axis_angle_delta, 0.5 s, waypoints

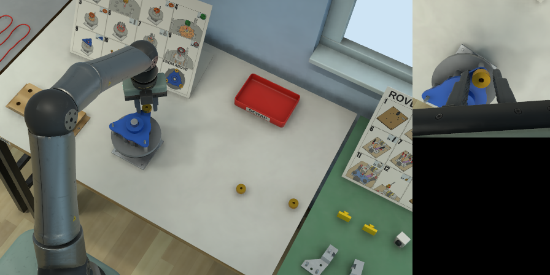R 540 115 953, 0 0 -100, 64 -77 0, 34. Base. Camera -184 -446 2303, 46 24 -86, 51 -86 3

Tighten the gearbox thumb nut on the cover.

position: 0.0 0.0 0.0; rotation: 0.00 0.00 1.00 65.8
base: 0.0 0.0 0.0
